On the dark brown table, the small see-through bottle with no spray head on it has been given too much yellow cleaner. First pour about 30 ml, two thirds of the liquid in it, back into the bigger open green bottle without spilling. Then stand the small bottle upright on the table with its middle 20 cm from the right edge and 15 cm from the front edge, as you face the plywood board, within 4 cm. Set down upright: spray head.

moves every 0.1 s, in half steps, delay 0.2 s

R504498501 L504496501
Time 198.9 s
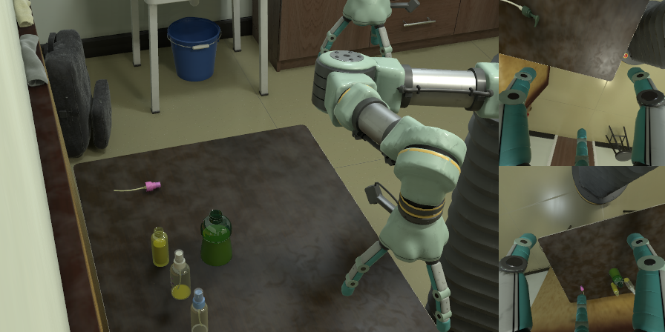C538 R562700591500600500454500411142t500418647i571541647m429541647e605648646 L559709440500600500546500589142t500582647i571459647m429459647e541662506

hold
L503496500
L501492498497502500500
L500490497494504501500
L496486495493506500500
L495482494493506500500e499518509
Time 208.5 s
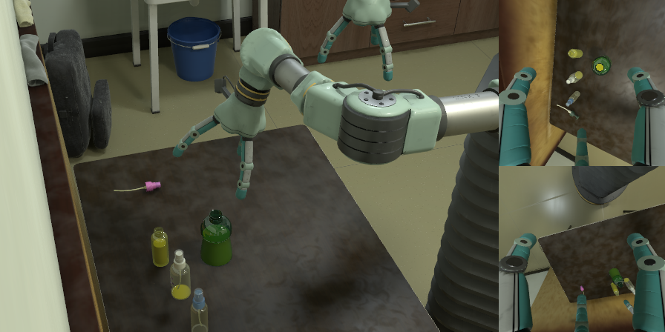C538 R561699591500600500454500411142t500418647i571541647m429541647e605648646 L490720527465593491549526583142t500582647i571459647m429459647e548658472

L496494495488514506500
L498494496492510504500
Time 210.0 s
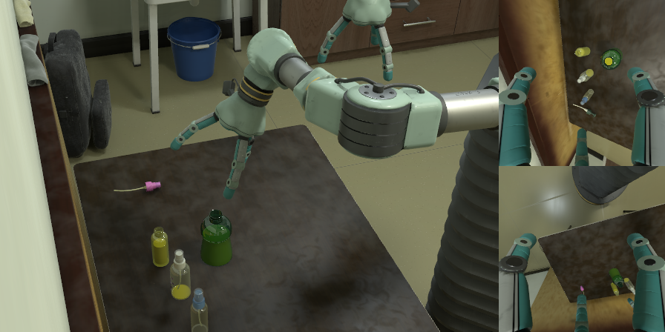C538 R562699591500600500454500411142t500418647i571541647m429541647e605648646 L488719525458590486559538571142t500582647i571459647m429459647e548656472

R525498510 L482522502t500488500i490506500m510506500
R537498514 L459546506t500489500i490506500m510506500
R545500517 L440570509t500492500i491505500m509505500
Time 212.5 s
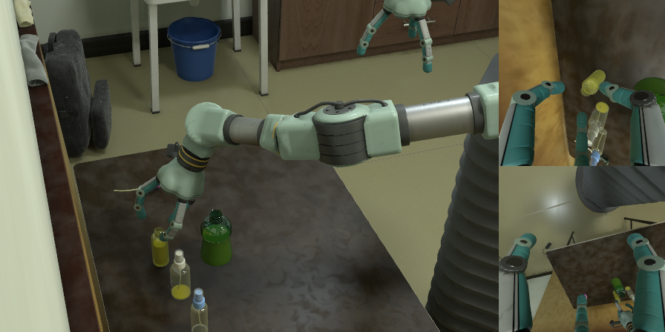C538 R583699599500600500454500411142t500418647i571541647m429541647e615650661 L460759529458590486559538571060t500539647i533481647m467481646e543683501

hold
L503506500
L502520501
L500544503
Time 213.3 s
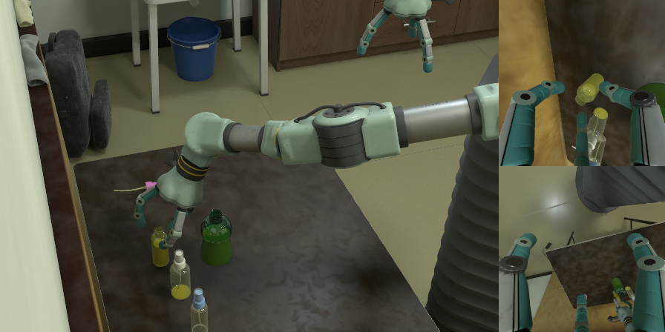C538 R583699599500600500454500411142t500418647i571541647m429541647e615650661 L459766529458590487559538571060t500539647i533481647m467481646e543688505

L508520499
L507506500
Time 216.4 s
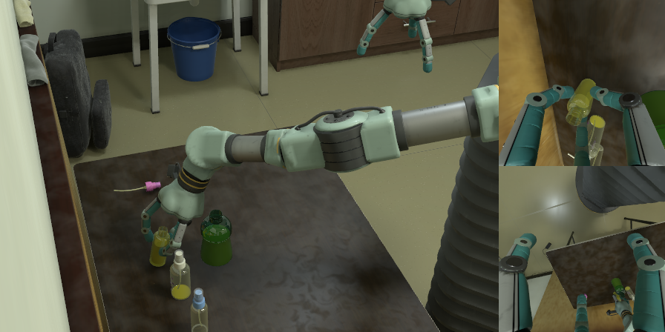C538 R583699599500600500454500411142t500418647i571541647m429541647e615650661 L459772529458590486559538571030t500522646i519490646m478488647e545692509

L504460501t500492497
L504476501i488505495m512506495
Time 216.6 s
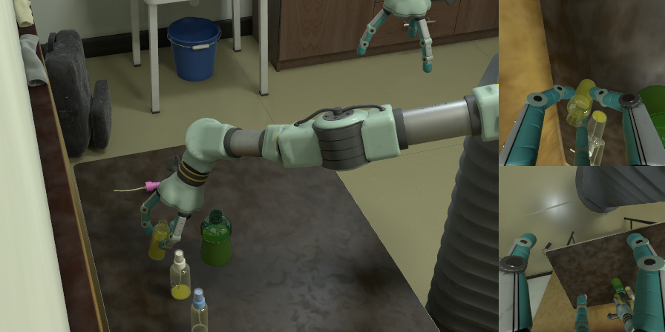C538 R583699599500600500454500411142t500418647i571541647m429541647e615650661 L459767529458590486559538571028t500521646i518490646m479488646e544688505

hold
hold
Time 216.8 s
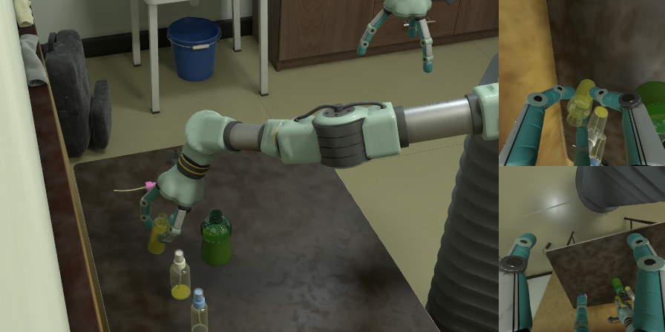C538 R583699599500600500454500411142t500418647i571541647m429541647e615650661 L460763529458590486559538571028t500522646i518490646m478488646e543686504

hold
hold
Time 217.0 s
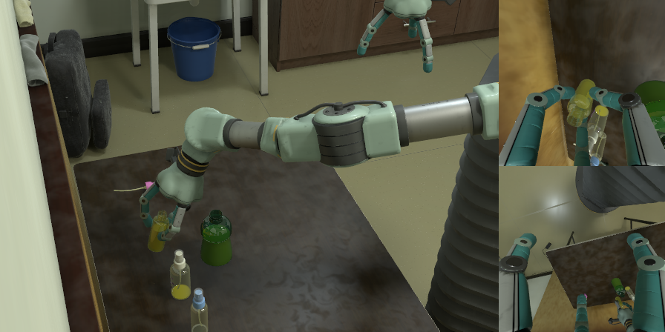C538 R583699599500600500454500411142t500418647i571541647m429541647e615650661 L459762529458590486559538571029t500522646i518490646m478488646e543685503

hold
L504496501
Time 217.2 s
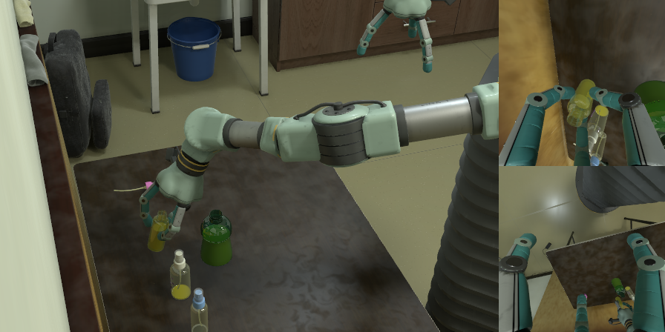C538 R583699600500600500454500411142t500418647i571541647m429541647e615650661 L459762529458590486559538571029t500522646i518490646m478488646e543685503

hold
L504498501
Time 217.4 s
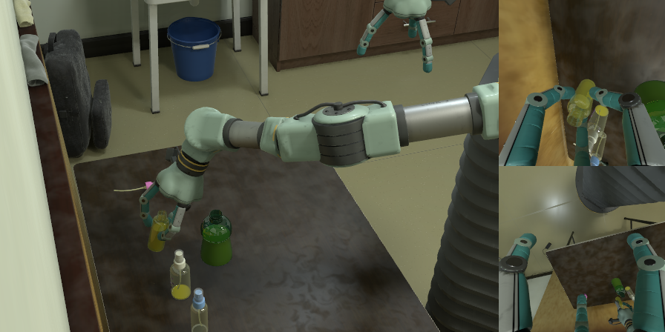C538 R583699599500600500454500411142t500418647i571541647m429541647e615650661 L459762529458590486559538571029t500522646i518490646m478488646e543685503

hold
hold
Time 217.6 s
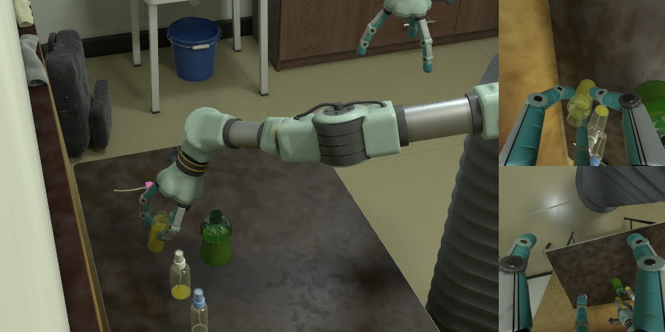C538 R583699599500600500454500411142t500418647i571541647m429541647e615650661 L459762529458590486559538571029t500522646i518490646m478488646e543685504

hold
L509486504501500498500
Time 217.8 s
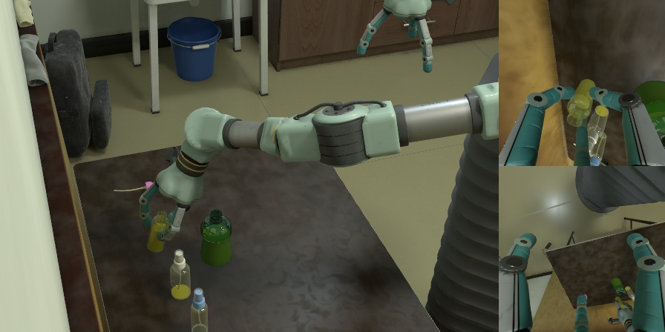C538 R583699599500600500454500411142t500418647i571541647m429541647e615650661 L459762529458590486559538571029t500522646i518490646m478488646e543686504

L515476510505498496500
L523458523511494488500
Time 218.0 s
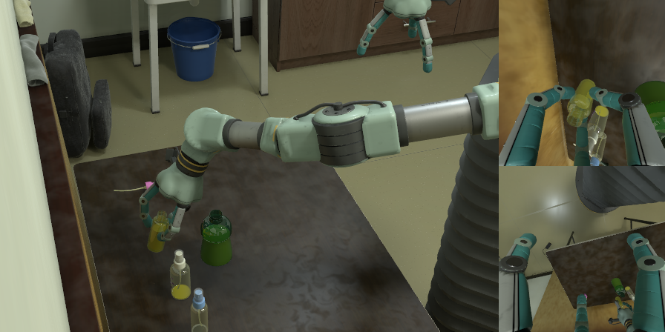C538 R583699599500600500454500411142t500418647i571541647m429541647e615650661 L459762529458590486559538571029t500522646i518490646m478488646e543686504

L534444536517490483500
L542430551523486474500i487504495m512505495
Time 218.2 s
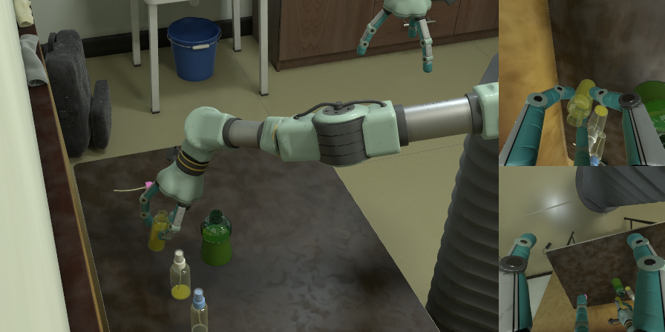C538 R583699599500600500454500411142t500418647i571541647m429541647e615650661 L460762529458590487559538571029t500522646i518490646m478488646e543685503

L550422562528482471500
L556418566530480467500
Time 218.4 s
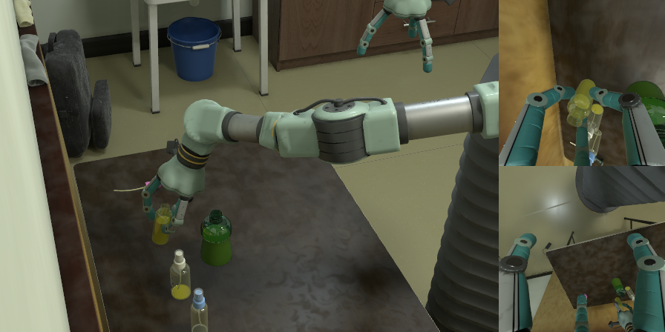C538 R583699599500600500454500411142t500418647i571541647m429541647e615650661 L462758532463592490559532574029t500522646i518490646m478488646e542682503

L562418565531480466500
L562424558533480467500t500490496i486506493m515506494
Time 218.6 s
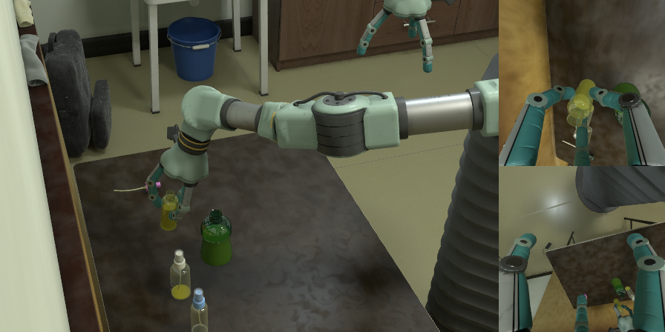C538 R583699599500600500454500411142t500418647i571541647m429541647e615650661 L464754535468595494558525578029t500521646i518490646m478488646e542679503

L559434549533478470500t500489495i484507492m516507493
R503498500 L550460533534476475500t500488495i482508491m518509492
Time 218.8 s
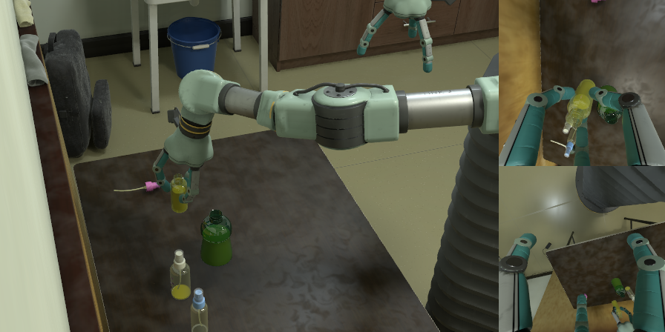C538 R583699600500600500454500411142t500418647i571541647m429541647e615650661 L470746542479598502554509584029t500521646i518489646m478488646e541675503

L542486520535472481500t500490496i485507493m516507493
L534512504536470486500t500493497i487505495m513506495
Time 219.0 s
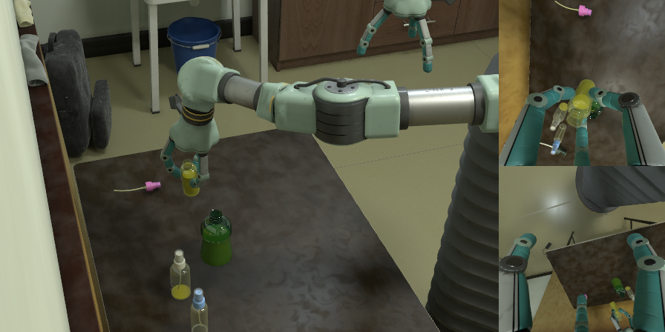C538 R583699600500600500454500411142t500418647i571541647m429541647e615650661 L475740547488599510549497587028t500521646i518489646m478487646e541673502

L529528496539468490500
L527534490539468490500e518560429
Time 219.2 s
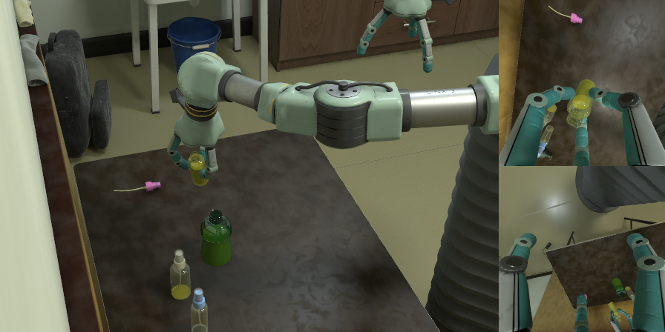C538 R583699599500600500454500411142t500418647i571541647m429541647e615650661 L478738550493598519542486590028t500520646i518489646m478487646e542673498

L525536488540468491500i487505494e523564428
L525536488539468493500e529568430
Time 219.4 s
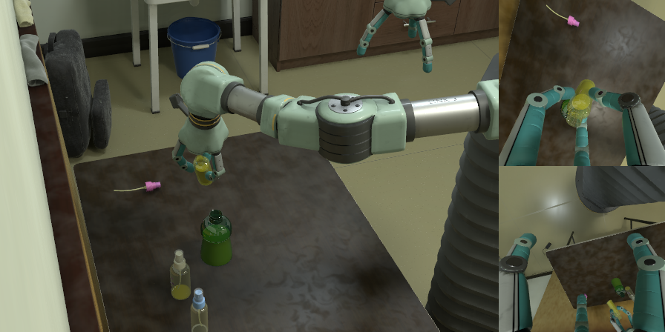C538 R583699599500600500454500411142t500418647i571541647m429541647e615650661 L481741550493596529534475591028t500521646i518489646m478487646e543676492

L525536486539468493500e533566433
L525536486537468492500e532558440
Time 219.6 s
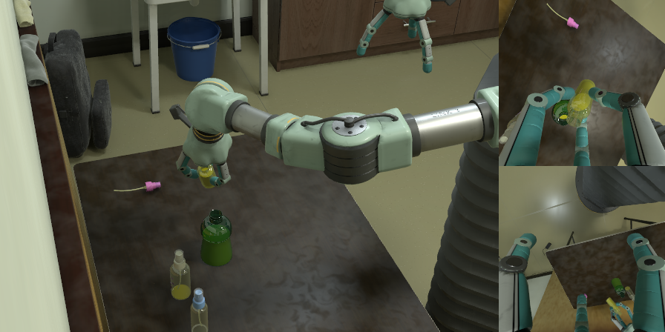C538 R583699599500600500454500411142t500418647i571541647m429541647e615650661 L482744549493592538524464590028t500521646i518489646m478487646e544681486

L522534486539470493500e535554444
L518526485538472495500e537552448
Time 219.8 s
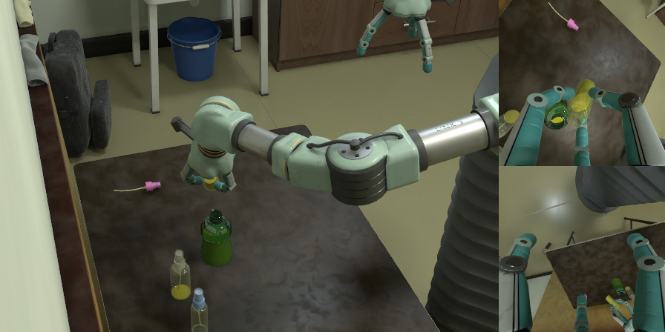C538 R583699599500600500454500411142t500418647i571541647m429541647e615650661 L484747549491588547516454588028t500521646i518489646m478487646e547686479

L511518484538474498500
L505510482536478501500
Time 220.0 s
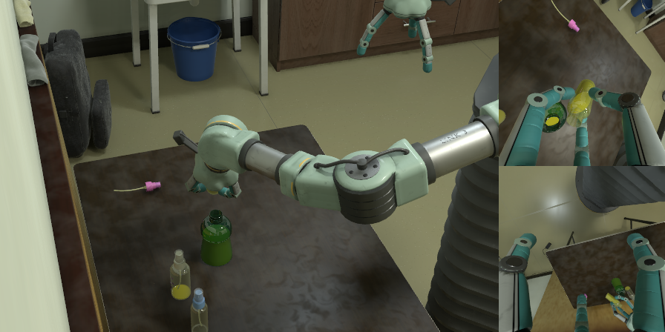C538 R583699599500600500454500411142t500418647i571541647m429541647e615650661 L486750548488582555507445583028t500521646i518489646m478487646e550691474

L501504484532482503500
L501500488525488503500t500492497i488508495m513507495
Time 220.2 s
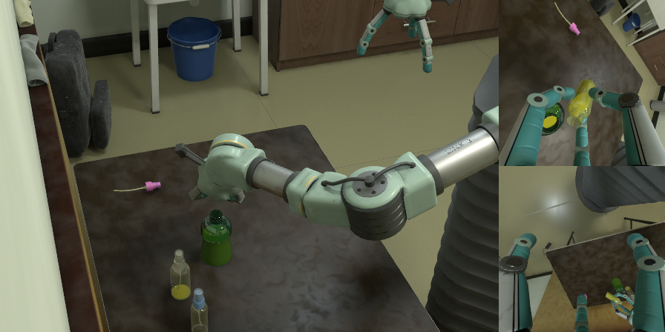C538 R583699599500600500454500411142t500418647i571541647m429541647e615650661 L486752547485578561502438579028t500521646i517489646m478487646e553695469

L500498493518492503500
hold
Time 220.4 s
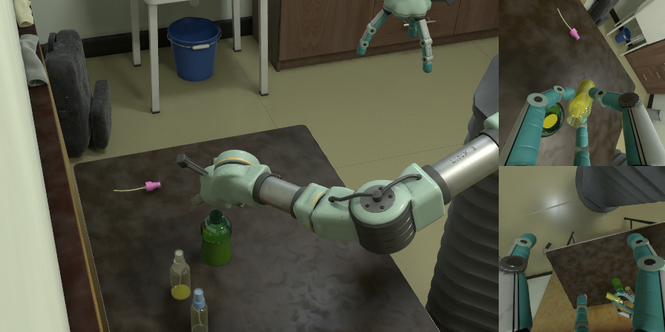C538 R583699599500600500454500411142t500418647i571541647m429541647e615650661 L486753545480570569496429570028t500521646i517489646m478487646e556698466

hold
hold
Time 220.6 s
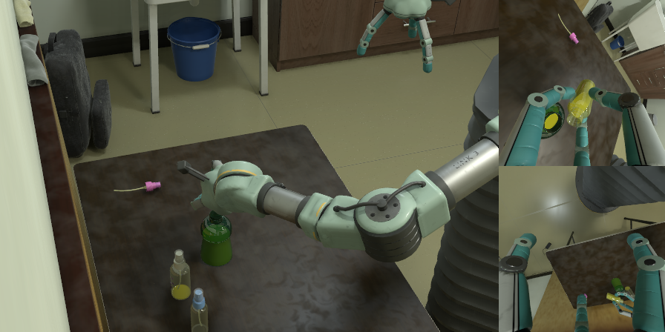C538 R583699599500600500454500411142t500418647i571541647m429541647e615650661 L486753545478565572495425566028t500521646i518490646m478487646e558700464

hold
hold
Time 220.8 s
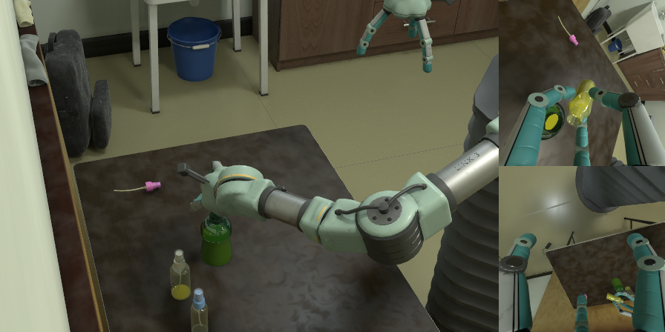C538 R583699599500600500454500411142t500418647i571541647m429541647e615650661 L486753544477564573494424565028t500521646i518490646m478487646e558700464

hold
hold
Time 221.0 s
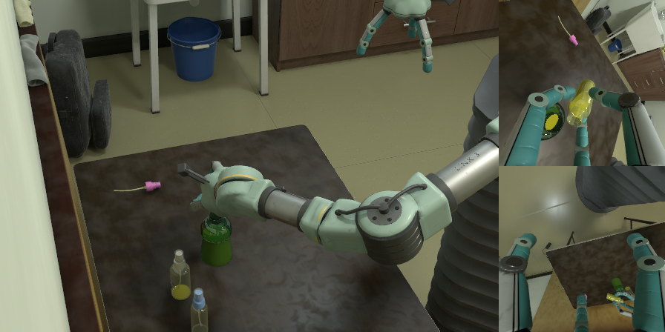C538 R583699599500600500454500411142t500418647i571541647m429541647e615650661 L486753544477564573494424565028t500521646i518490646m478487646e558700464

hold
hold
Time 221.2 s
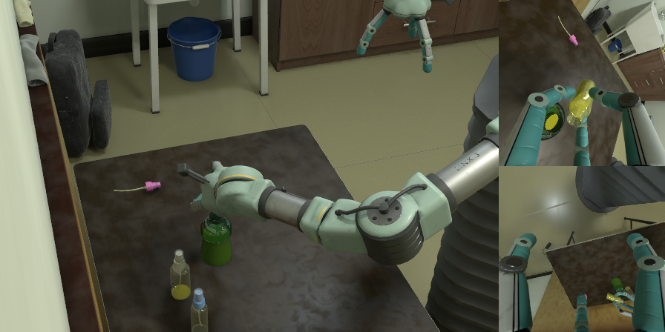C538 R583699599500600500454500411142t500418647i571541647m429541647e615650661 L486753544477564573494424565028t500521646i518490646m478487646e558700464

hold
L503500500509500501500
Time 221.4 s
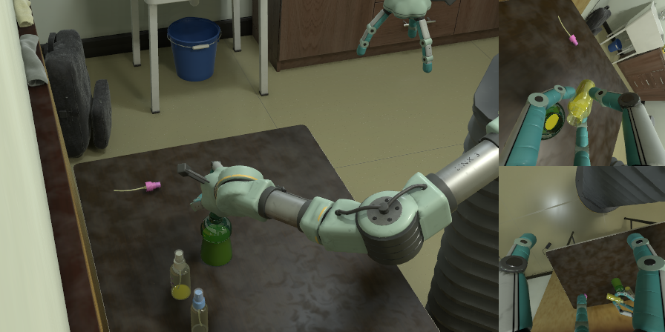C538 R583699599500600500454500411142t500418647i571541647m429541647e615650661 L486753544477564573494424565028t500521646i518490646m478487646e558700464

L501502498519498504500
L501508496527498504500
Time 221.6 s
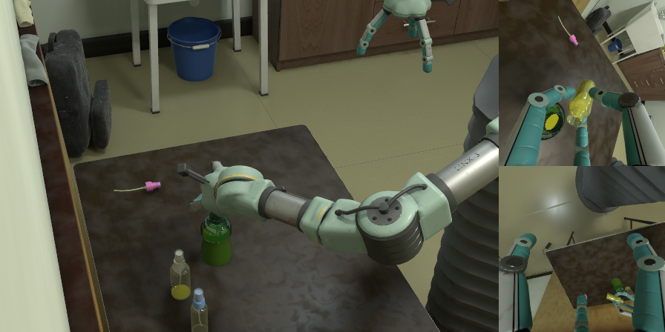C538 R583699599500600500454500411142t500418647i571541647m429541647e615650661 L486753544477564573494424565028t500521646i518490646m478487646e558700464

L501508496529498503500
L502508494531500505500
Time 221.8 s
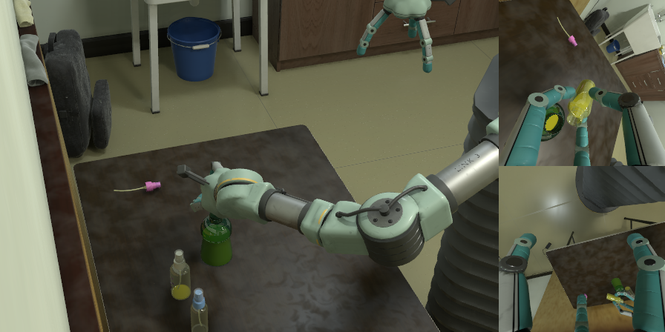C538 R583699599500600500454500411142t500418647i571541647m429541647e615650661 L486753544477561576495421562028t500521646i518490646m478487646e559702464

L503504495533500506500
L503500495533500506500
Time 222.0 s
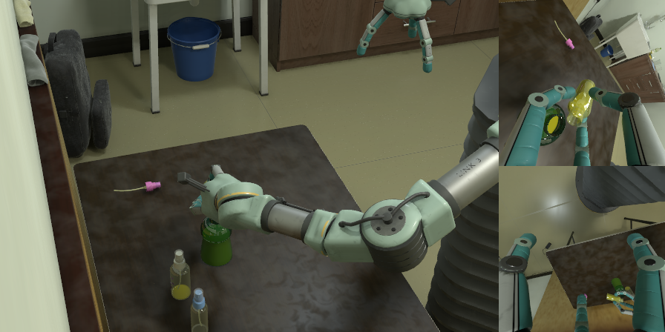C538 R583699599500600500454500411142t500418647i571541647m429541647e615650661 L485754544476556579495418557028t500521646i518490646m478487646e561705464

L503494495528500505500
L504492498522500503500
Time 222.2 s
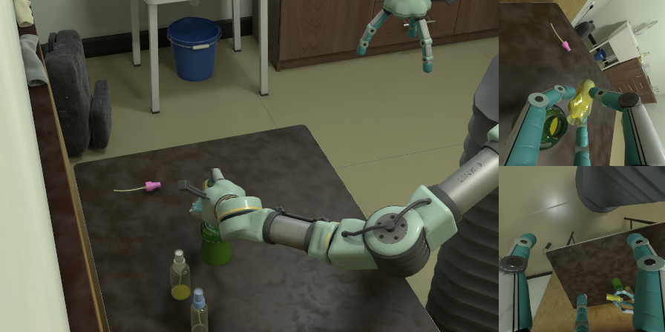C538 R583699599500600500454500411142t500418647i571541647m429541647e615650661 L485754544475547585497412548028t500521646i518490646m478487646e563709464

hold
L504494501509500501500
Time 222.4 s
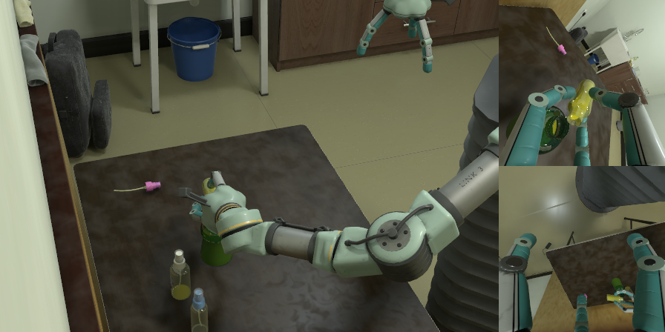C538 R583699599500600500454500411142t500418647i571541647m429541647e615650661 L485754544474539589498408540028t500521646i518490646m478487646e564713465

L503494500506500502500
L503494500506500502500
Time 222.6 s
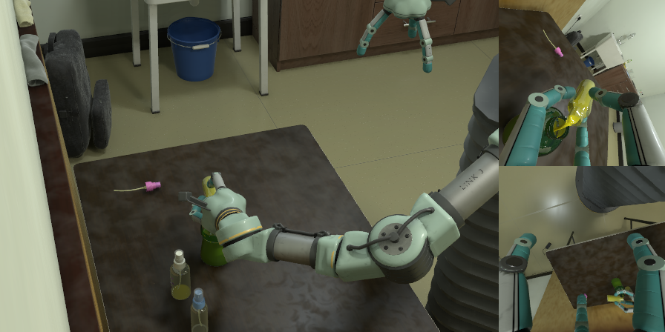C538 R583699599500600500454500411142t500418647i571541647m429541647e615650661 L485754543474535590498407536028t500521646i518490646m478487646e565714466

L503494500506500502500
L504494501506500502500
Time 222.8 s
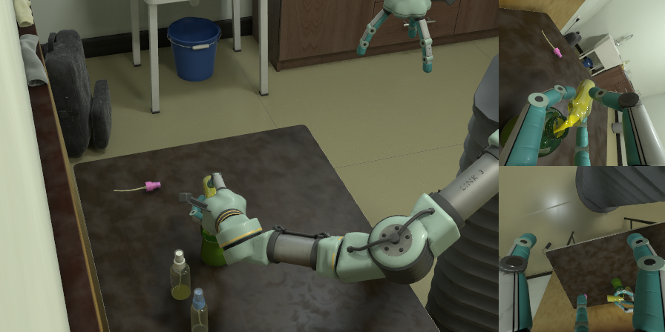C538 R583699599500600500454500411142t500418647i571541647m429541647e615650661 L485753543474533591499406533028t500521646i518490646m478487646e565715466

L504494501507500500500
hold
